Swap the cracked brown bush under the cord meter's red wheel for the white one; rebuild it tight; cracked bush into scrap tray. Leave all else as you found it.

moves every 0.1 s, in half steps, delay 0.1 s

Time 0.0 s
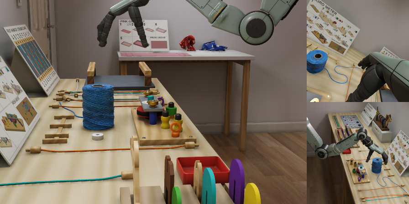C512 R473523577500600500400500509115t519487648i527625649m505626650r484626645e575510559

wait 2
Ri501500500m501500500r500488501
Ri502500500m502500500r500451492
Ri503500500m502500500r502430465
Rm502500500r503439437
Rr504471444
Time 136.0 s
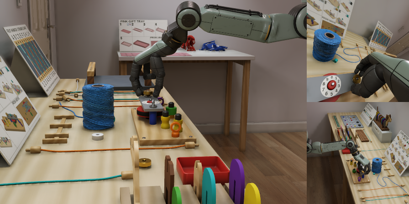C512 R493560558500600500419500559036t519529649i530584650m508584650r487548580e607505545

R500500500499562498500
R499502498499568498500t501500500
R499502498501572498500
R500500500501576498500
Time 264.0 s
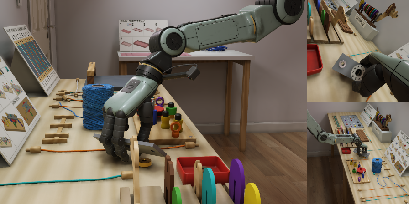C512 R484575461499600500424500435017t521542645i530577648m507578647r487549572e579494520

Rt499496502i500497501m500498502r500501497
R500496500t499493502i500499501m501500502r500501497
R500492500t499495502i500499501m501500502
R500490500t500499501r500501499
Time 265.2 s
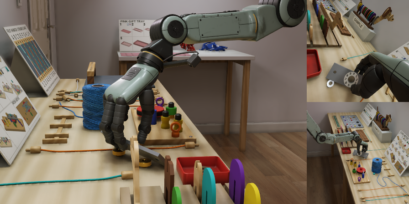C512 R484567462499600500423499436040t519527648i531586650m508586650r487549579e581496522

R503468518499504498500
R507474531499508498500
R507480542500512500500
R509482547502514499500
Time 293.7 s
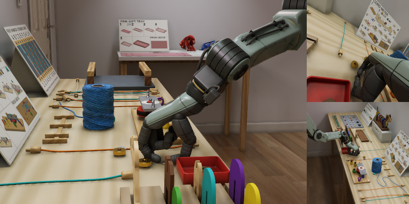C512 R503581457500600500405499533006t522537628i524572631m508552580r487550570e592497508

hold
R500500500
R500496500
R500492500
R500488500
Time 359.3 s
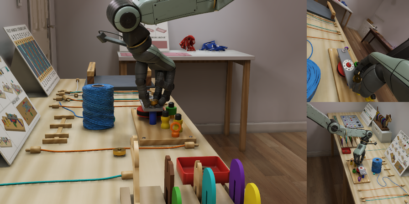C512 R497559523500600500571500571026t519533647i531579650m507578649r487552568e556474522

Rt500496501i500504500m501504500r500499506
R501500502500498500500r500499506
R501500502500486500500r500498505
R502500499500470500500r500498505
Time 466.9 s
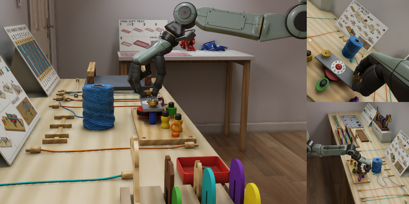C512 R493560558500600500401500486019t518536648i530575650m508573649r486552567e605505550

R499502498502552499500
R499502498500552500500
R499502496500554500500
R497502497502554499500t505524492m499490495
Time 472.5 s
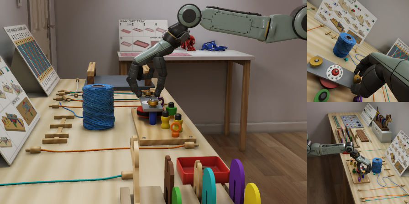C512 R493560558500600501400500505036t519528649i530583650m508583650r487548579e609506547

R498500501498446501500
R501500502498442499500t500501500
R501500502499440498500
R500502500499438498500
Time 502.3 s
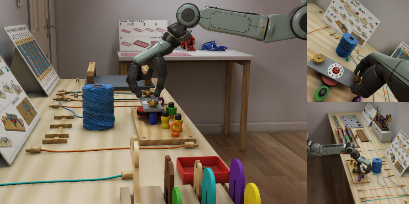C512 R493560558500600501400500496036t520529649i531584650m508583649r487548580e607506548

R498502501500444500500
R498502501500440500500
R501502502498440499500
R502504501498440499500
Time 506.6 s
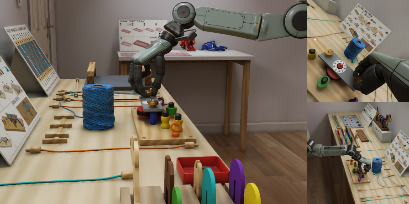C512 R493560558500600500404500473013t516539649i531570649m508571649r486552568e604505550

Rt503507499i499498500m500498500r500499502
Rt502506499i500499500m500499500r500498503
Rr500498504
Rt502506499r500499503
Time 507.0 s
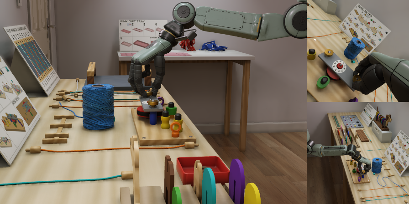C512 R493560558500600500404500473015t518538649i531571650m508572650r487550570e604505550

Rt502505499r500499503
Rm500499500r500499503
hold
Rr500500502
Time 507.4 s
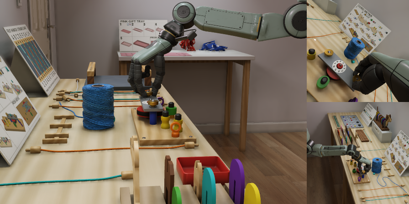C512 R493560558500600500404500473015t518538649i532572650m508572650r487549574e604505550

Rr500500502
Rt501505499i499499500
hold
Rr500500501
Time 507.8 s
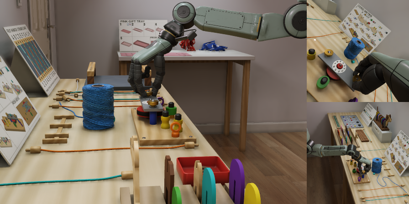C512 R493560558500600500404500473015t518538649i531572650m508572650r487549576e604505550

hold
hold
R498504499502508499500
R498504501502514499500
R498504501500520500500t502504499i499500500m501500500r500500501
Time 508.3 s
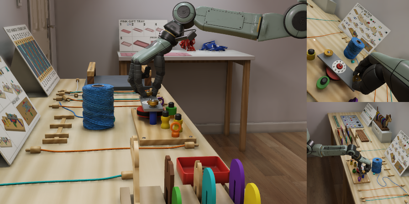C512 R493560558500600500403500474015t518537649i531572650m508572650r487549577e605505550

R498504501501528502500t502505499i500499499
R500504500501536502500m500499500
R501504496500544500500
R501504496502548499500
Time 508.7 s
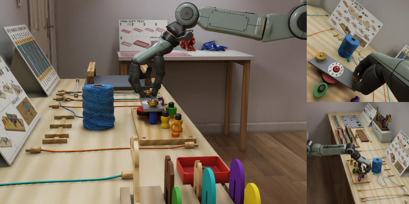C512 R493560559500600500400500493017t517537649i531573650m509572650r487549578e607506548

R498504494502546499500i499498500
R496504495501538502500
R497504497501532502500
R498504499500524500500
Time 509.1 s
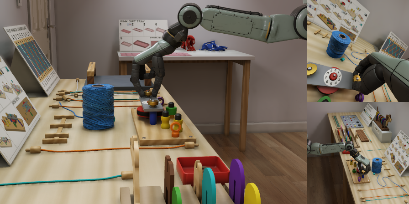C512 R493560558500600500405500530016t519537649i531572650m508572650r487549578e609506546

R496504501502516499500
R498504501502508499500
Rt501504499i499500499m501500499
Rt501505499i500499499m500499499
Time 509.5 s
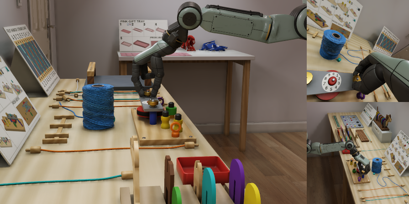C512 R493560558500600501409500542015t519537649i531572650m508572650r487549578e608506545

Ri500499500
Rt501506499
Rt502510497i499496499m500496499r500500498
Rr500500497
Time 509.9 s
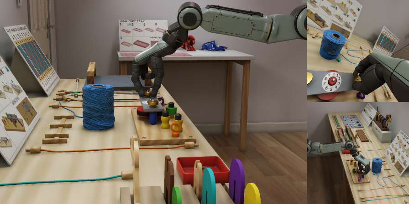C512 R493560558500600501409499542015t518538649i532572650m508572649r487549578e609506545

Rt502508498i499498499m501498499r500500497
Rt501507499m501499500r500500497
Rt501508499i499498500r500501497
Rt501510498i499497499m500497499r500501497
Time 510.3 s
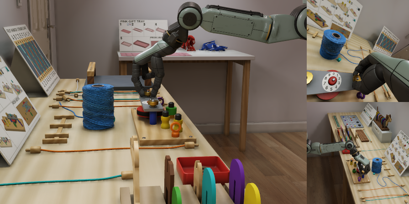C512 R493560558500600501409499542014t518538649i531571649m508572650r487549574e608506545

Rt502508498i499498500m500498499r500501497
hold
Rt502506499r500500501
Rt501505499i499500500m500499500
Rt501504499r500499503
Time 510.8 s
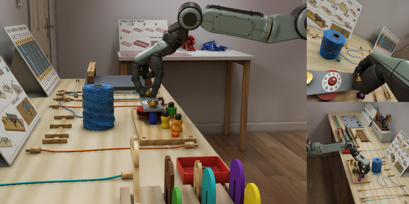C512 R493560558499600501409499542014t519538649i531571650m508571649r486550571e609506545

Rm501500500r500499503
Rt501505499i499498500m500499500
Rr500500502
Rm500499500r500500502
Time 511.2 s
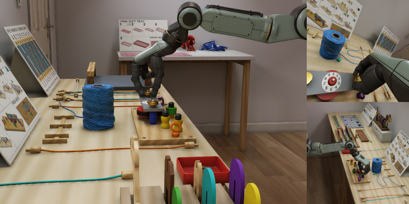C512 R493560558500600501409499542015t518537649i531572650m508572650r487549574e608506545

Ri500499499
hold
Rr500500501
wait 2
Rt502504499i499500500m500500499
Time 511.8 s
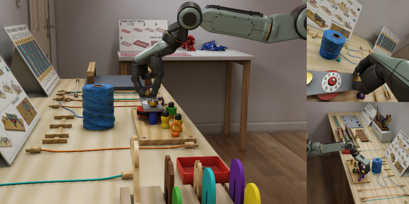C512 R493560558500600501409499542015t518537649i532571650m508572650r487549577e608506545

Rt502505499i499499500m500499500
hold
Rt502505499i499499500m501499500
Rt501505499i499498500
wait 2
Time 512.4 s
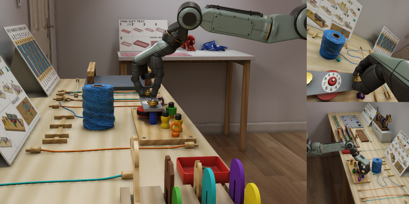C512 R493560558500600501409499542016t518537649i531572650m508572650r487549577e608506545

hold
Rt501504499i500500499
Rt502505499i500499499
hold
hold
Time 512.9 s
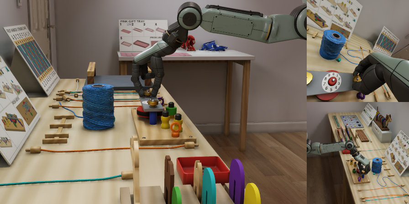C512 R493560558500600501409499542016t518537649i531572650m508572650r487549577e608506545

Rt502507499i499498500m500498500
R498504499t501505499i499500500m500499500r500500499
Rt501506499i499499500m500498500
hold
hold
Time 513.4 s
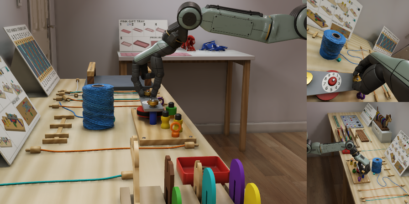C512 R493560558500600501409500542016t518537649i531572650m508572650r487549576e608506545

Rm500499499r500500501
hold
Rt502505499
hold
hold
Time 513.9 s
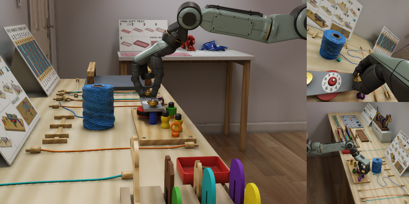C512 R493560558500600501409500542016t518537649i531572650m508572650r487549577e608506545

hold
hold
hold
Rt502504499i499500500m501500500
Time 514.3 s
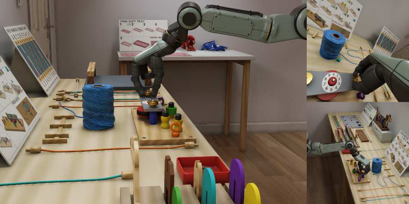C512 R493560558500600501409500542015t518537649i531571650m508572650r487549577e608506545

Rt502499499i500505500m501505500r500500501
Rt502494499i500510500m500510500r500499502
Rt501492500i500511500m500511500r500499502
Rm500507500r500500502
hold
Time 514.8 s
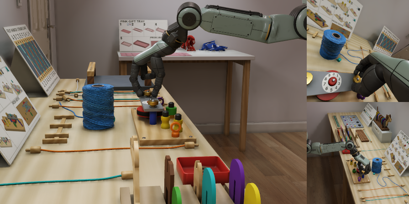C512 R493560558500600501409500542029t519532649i531580650m508581650r487548579e608506545

hold
hold
R500502500500494500500
R501504502500484500500
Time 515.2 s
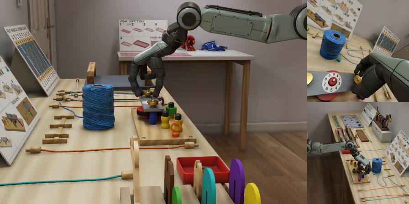C512 R493560558500600501409500541036t519529649i531584650m508583650r487549580e608506545

R501504502500474500500
R502504501500462500500
R501504502501452502500
R500504500501448502500
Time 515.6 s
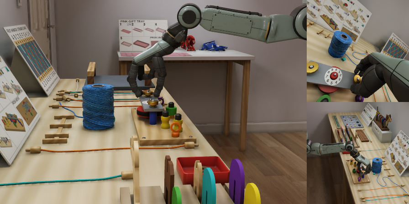C512 R493560558500600501402500518036t519529649i531584650m508583649r487549580e609506546

R500504500498446501500
R500504500498448501500
R500504500500450500500
R500504500499456498500
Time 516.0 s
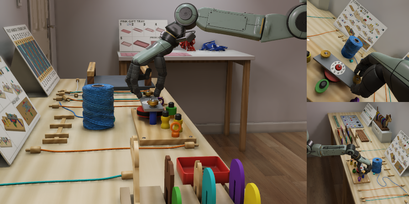C512 R493560558499600501402499478036t520529649i531584650m508583649r487549580e606505549

R500504500498468499500
R500506500498480499500
hold
R502506499500498500500
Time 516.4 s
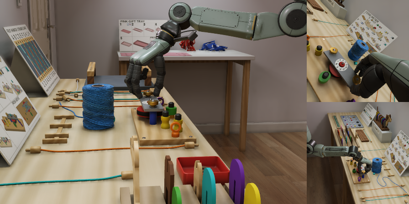C512 R493560558499600500409499458040t520526649i531587651m508583649r487549580e601504552

hold
Ri500497499
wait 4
Rt501503499i500499500m500499500
Rm500495500
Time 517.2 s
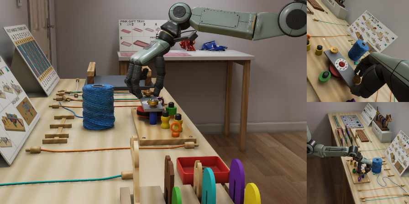C512 R493560558499600500409499458040t519526649i531587650m508584650r487549580e601504552

Rt500502499m500492500
Rm500499500
Rt501516497i499492499m500494497r500500498
Rt503531492i498486497m499488494r500500496
Rt505540487i498481495m499482493
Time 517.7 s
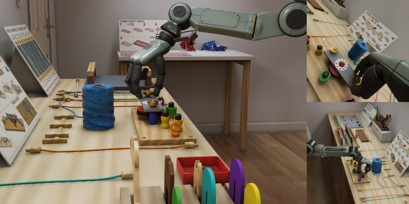C512 R492560558499600500409499458034t519530648i531585650m508581649r487549579e601504552

Rt504532488i499483495m499486495r500500496
Rt503528489r500500497
Ri498490498m500491497r500500497
Rt503528489i498490497m500490497r500501497
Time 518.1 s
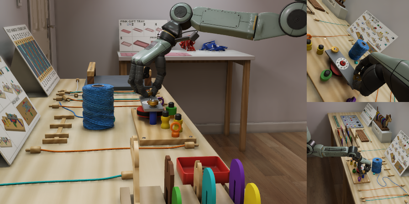C512 R494560559499600500409499458011t520542646i531573647m507571646r487549574e602504552

R495504495500502500500t503530488i497489497m500489497r500501497
R493504498500506500500i498488496m501489496r500501497
R495504497499510498500t504532487i497487496m501488495r500501497
R493504498500516500500m500487495r500501497
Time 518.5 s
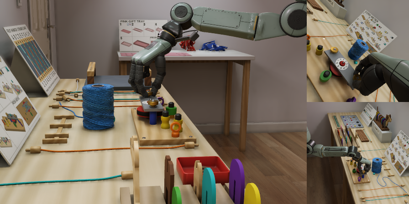C512 R494560559499600500408499460010t520542647i531572648m507570647r487550570e602504552

R495504497500522500500
R495506497500528500500t504533486i498486495r500501498
R493506498500530500500t500499502i500505502m502504502r500498508
R493506498500526500500t502513497i499498500m502498499r500498510
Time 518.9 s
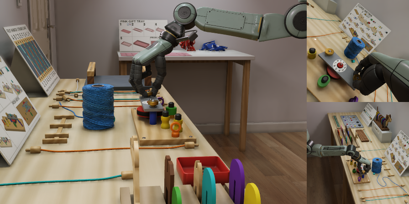C512 R494560558499600500403499476010t519542647i531572648m506569648r486551568e605505550

R495506497502520499500t503527490i497491497m501490496r500499506
R495506497502516499500t504534486i497486495m500485493r500501498
R497506497500510500500t504531488i498488496m500488495r500500497
Rt505529489i498490497r500500497
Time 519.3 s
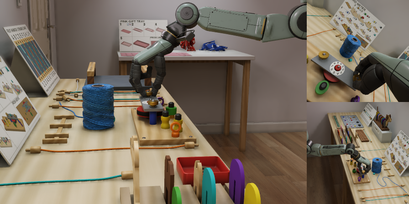C512 R493560558500600501401500490011t518541648i531571648m508570648r487550574e607505549

Rt505527490i498491497m499489496r500501497
Rt505525491i497493497m499490496r500501497
Rt504523493i498493498m499491497r500501497
Rt504521493i498494498m500492497r500501497
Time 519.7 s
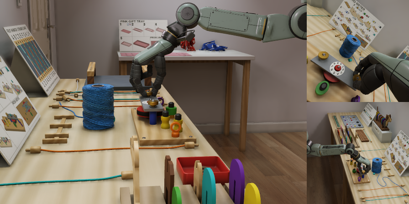C512 R494560558500600500400500490011t518541648i531571648m507570649r487550570e607506549

hold
Rt503518494i498495499m501493497
Rt503517495i498496499m501494498
hold
